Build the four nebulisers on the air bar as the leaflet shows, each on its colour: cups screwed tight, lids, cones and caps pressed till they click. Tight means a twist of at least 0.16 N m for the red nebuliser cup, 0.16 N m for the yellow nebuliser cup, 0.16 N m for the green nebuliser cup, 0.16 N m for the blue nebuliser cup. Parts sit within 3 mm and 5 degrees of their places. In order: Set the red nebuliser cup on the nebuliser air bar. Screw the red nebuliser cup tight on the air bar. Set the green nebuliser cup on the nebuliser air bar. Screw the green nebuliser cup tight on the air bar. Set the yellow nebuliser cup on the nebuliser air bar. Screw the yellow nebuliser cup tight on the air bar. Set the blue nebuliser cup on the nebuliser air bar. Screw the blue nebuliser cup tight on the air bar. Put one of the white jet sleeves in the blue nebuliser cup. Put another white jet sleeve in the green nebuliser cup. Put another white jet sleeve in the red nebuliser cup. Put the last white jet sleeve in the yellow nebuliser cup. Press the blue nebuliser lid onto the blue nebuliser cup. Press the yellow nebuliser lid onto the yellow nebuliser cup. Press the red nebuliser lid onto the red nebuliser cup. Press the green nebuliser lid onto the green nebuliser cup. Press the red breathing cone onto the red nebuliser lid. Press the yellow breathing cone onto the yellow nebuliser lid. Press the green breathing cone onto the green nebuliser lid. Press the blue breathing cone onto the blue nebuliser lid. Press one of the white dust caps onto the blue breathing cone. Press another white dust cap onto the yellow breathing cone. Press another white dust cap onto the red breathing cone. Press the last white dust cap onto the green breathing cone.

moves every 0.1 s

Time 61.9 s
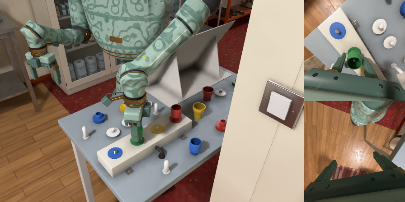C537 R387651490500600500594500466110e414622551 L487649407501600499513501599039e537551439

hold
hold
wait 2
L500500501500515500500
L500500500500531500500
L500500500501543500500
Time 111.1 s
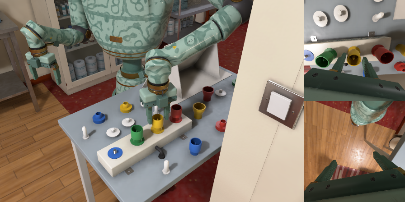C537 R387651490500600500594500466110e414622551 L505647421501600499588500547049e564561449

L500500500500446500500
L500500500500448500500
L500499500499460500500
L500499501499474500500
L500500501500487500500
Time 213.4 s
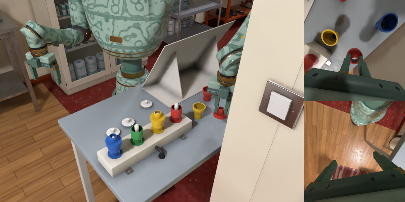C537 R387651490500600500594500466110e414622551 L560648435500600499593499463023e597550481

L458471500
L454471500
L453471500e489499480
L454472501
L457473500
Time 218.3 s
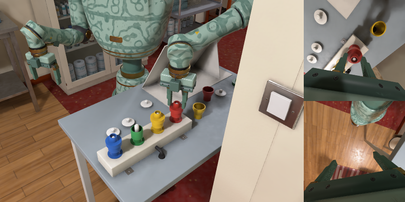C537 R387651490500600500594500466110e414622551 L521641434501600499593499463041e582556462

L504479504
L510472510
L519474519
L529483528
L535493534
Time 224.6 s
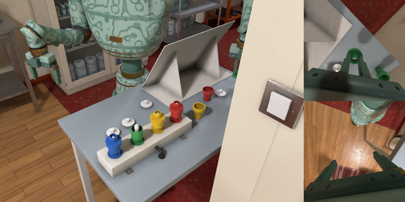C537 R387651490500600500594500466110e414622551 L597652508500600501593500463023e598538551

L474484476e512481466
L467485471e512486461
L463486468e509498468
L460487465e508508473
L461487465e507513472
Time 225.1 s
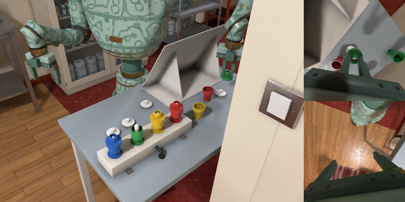C537 R387651490500600500594500466110e414622551 L578644490500600500593500463023e603534534

L461488466e506516466
L462489466e505515461
L462489465e502516454
L461489465e499515450
L461489465e496514449
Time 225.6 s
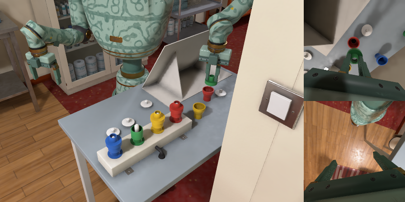C537 R387651490500600500594500466110e414622551 L557638471501600500593499463023e606542511

L462489466
L462489465
L462489466
L461489465500500500500
L461489465
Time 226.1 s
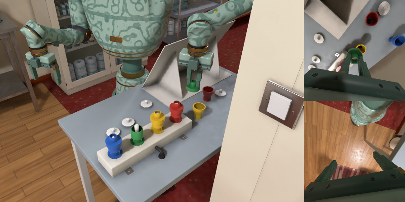C537 R387651490500600500594500466110e414622551 L536632452501600500593499463023e598548483

L462489465
L462488465
L462488465e467496460
L461489465
L461489465
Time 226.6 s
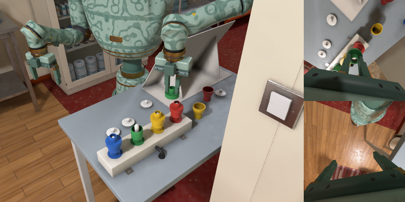C537 R387651490500600500594500466110e414621552 L515626432501600500593499463023e581547459

L462490465
L462490464
L462492465
L463494466499500500500
L466498468
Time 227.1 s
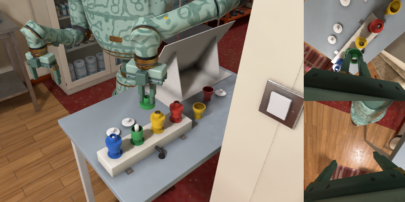C537 R387651490500600500594500466110e414621552 L494621413501600500593499463023e559547445

L473505474
L481511481
L491513490
L498513497
L501510500
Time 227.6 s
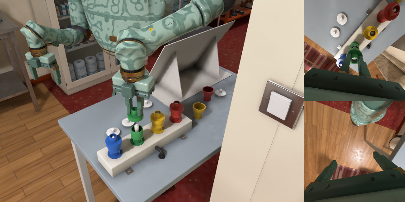C537 R387651490500600500594500466110e414621552 L487627406501600500593499463023e548550441

L501506501
hold
L501501500
hold
hold
hold
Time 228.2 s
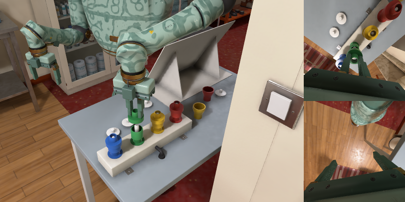C537 R387651490500600500594500466110e414621552 L487628406501600499593499463023e548551441

L500506501
L501512501
L501514501
L501513501
L500511501
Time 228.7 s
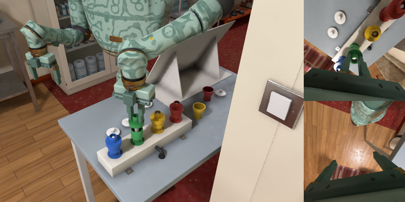C537 R387651490500600500594500466110e414621552 L487634407501600500593499463023e547555441

L500510500
L500510500
L500510500
L500510500
L500509500499500500500
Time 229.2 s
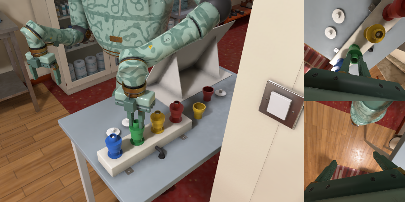C537 R387651490500600500594500466110e414621552 L487640406501600500593499463023e545558441

L500506500
L501504501
L501504501
L501505501
L501507500
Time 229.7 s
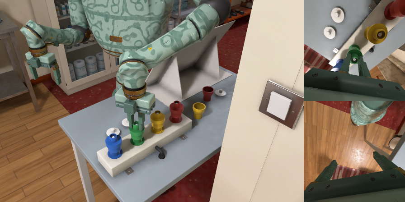C537 R387651490500600500594500466110e413621552 L487641406501600498593499463023e545559442

hold
L501507500
hold
hold
L501505501
L500503501
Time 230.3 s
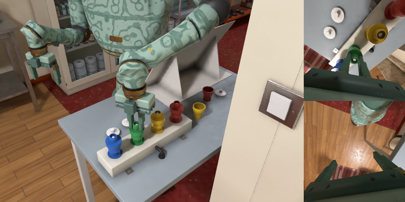C537 R387651490500600500594500466110e413621552 L487642406501600498593499463023e545559442

L500500501
L500498501e500495499
hold
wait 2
L500498501500500500518
hold
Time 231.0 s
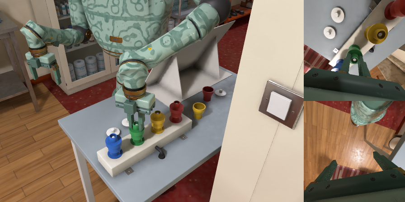C537 R387651490500600500594500466110e414622551 L487642406501600498593499463023e545558441

hold
hold
hold
hold
hold
hold
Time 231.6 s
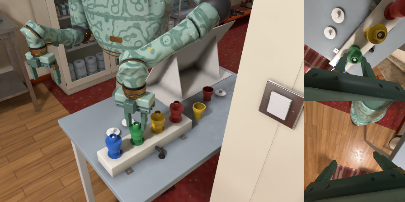C537 R387651490500600500594500466110e414622551 L487641407501600498593499463041e545558441

L500495500
L500486500
L506481506500501500500
L516481517500502500500
L526486526501503500500
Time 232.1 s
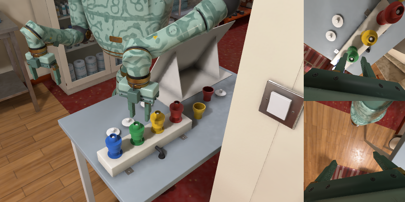C537 R387651490501600500594500466110e414622551 L492633411500600498592499461041e551554442

L533493533
L536498537501502499526
L537501538501502499500
L537502539501503500500
L537503539
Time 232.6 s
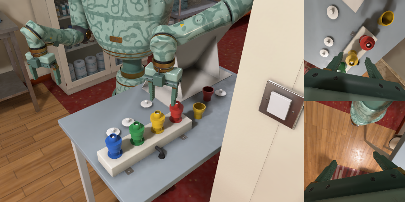C537 R387651490501600500594500466110e414622551 L511633431500600498590499457067e573551453

L537503538501502500500
L537502538501502499500
L537503539501502499500
L537503538500503500500
L537502537500503500500
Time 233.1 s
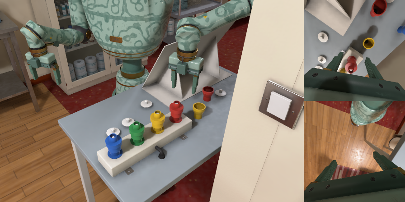C537 R387651490501600500594500466110e414622551 L531635451500600498588499453067e592550472

L536502537
L536503538501502499500
L537503538501503499500
L535503536500502500500e518488554
L534503534500502500500e513488556
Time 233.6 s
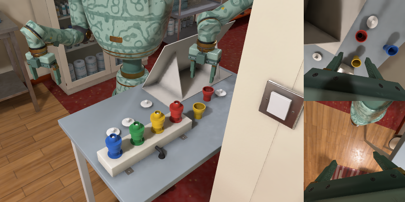C537 R387651490500600500594500466110e414622551 L550636471501600499586499449067e604544499

L530505530
L524507525501501500500
L516509516500501500500
L508511507
L502509502
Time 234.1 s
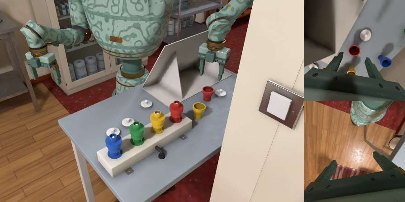C537 R387651490500600500594500466110e414622551 L560641481501600499585499447067e606540514

L501506500e498499487
L500504500e499498490
hold
hold
hold
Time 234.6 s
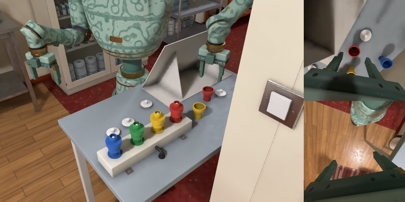C537 R387651490500600500594500466110e414622551 L560643481501600499585499447067e605540511

L499507499e498502487
L499515498e497504477
L500521499e495507472
L500524500e494509471
L500527500e493513470
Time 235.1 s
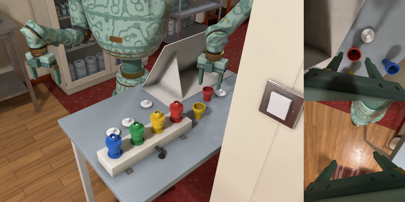C537 R387651490500600500594500466110e414622551 L559653480501600499585499448067e604542500

L500526500500500500500
L500521501
L500515500
L500509500
L500505500
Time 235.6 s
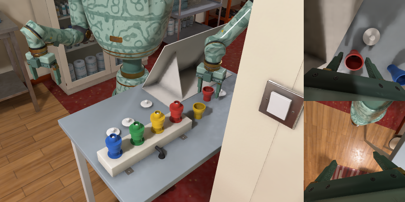C537 R387651490500600500594500466110e414622551 L559662480501600499585499448067e601548490

hold
hold
L500499500501500499471
hold
L500500500500500500500
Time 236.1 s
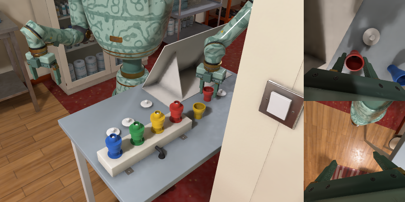C537 R387651490500600500594500466110e414622551 L559663480501600500585499448049e601549489

hold
L500499501
L500494500
L500488500
L500481500
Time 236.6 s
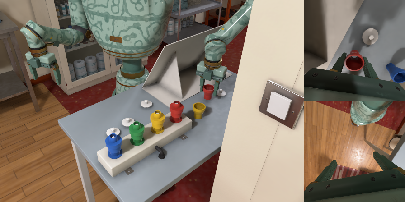C537 R387651490500600500594500466110e414622551 L559659480501600500585499448049e602547492

L499478500
L499486500
L500495501
hold
L500500500
hold
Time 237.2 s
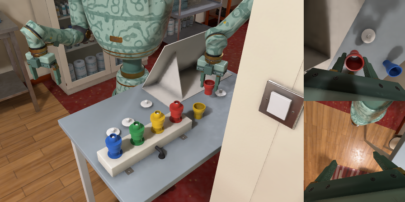C537 R387651490500600500594500466110e414622551 L559654480501600500585499448049e603543496

hold
L497491497
L494482493500499500500
L487477485500497500500
L479475476500496500500
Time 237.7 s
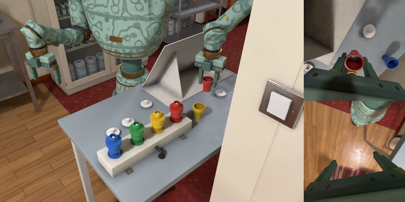C537 R387651490500600500594500466110e414622551 L555646475501600500587499450049e604542498

L473475468500496500500
L469475463500496500500
L468476461500497500500
L467476461500497500500
L467476462499496500500
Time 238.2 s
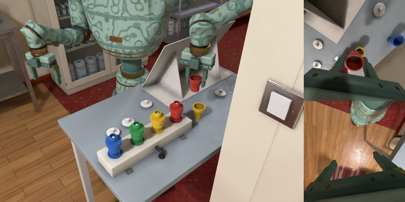C537 R387651490500600500594500466110e414622551 L539632455501600500590499456049e599547485

L468476462499496500500
L469477463500496500500
L471479465500496500500
L475485470500497500500
L480492477499498500500
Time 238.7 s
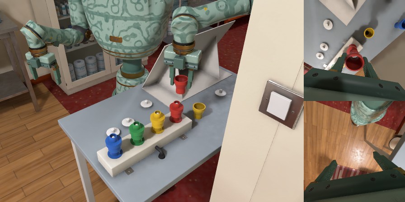C537 R387651490500600500594500466110e414622551 L523622436501600500593499463049e589551468

L488501486
L496508495
L500509500
L501505501
L500503500
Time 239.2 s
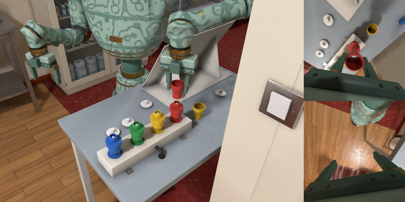C537 R387651490500600500594500466110e414622551 L521625434501600499593498463049e586553465

hold
hold
hold
L501506502
L501512503501500500500
L500514502
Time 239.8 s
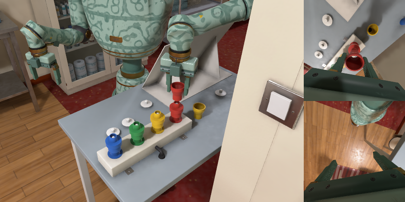C537 R387651490500600500594500466110e414622551 L522628435501600499593499463049e585554465

L499513501500500501500
L500512500
L501510500
L500510500
L500509501
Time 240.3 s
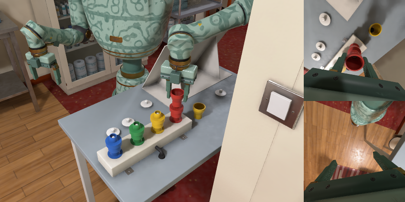C537 R387651490500600500594500466110e414622551 L521635435500600500593499463049e584557464

L500507500
L500505500
L500505501
L500507501
hold
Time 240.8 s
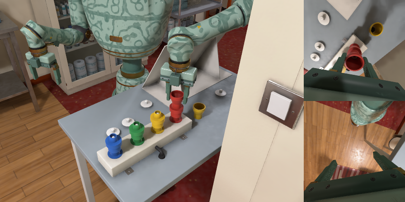C537 R387651490500600500594500466110e414621552 L521636434500600499593499463049e584557464

hold
L501505501
L501503501501500500521
hold
hold
L500499501
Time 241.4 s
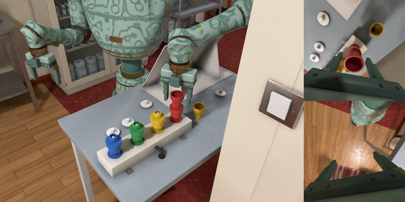C537 R387651490500600500594500466110e414622551 L522637435500600500593500463070e584558464

L500497501
L500492500
L499486499
L500475500
L503467503
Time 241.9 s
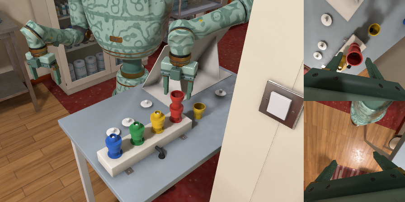C537 R387651490500600500594500466110e414622551 L522629435500600499593500463070e585555465

L513473510
L524487517500500500503
L531505521
L534520523501500500495
L533525522
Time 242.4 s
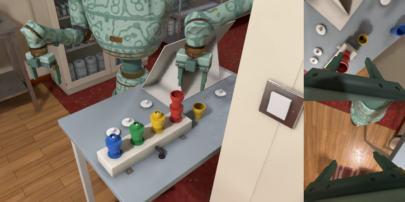C537 R387651490500600500594500466110e414622551 L536629445500600500593500463068e595550477

L530525520
L524523516
L517520512
L509517506
L502513502
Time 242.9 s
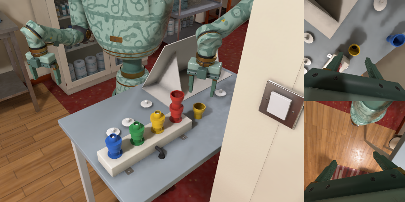C537 R387651490500600500594500466110e414622551 L545641451500600500593500463068e599548484

L500508500
L500504500
L500502500
hold
hold
hold
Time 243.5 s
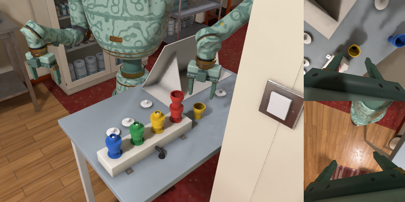C537 R387651490500600500594500466110e414622551 L545643451500600500593500463068e598549483

L500507500499500499500
L499515500
L499521500
L500524500
L501527501
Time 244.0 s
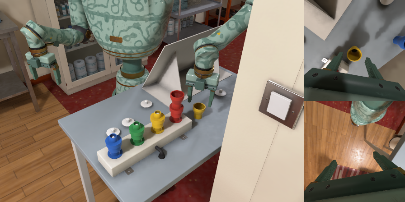C537 R387651490500600500594500466110e414622551 L545653451501600500593499463068e596553480

L500526500
L500521500e493507490
L500515501
L500508500
L501505501
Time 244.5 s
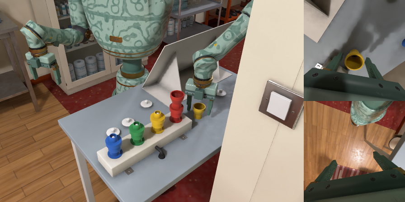C537 R387651490500600500594500466110e414621552 L545662451501600499593499463068e593557475

hold
L500500500
hold
L500499500500500500470
hold
hold
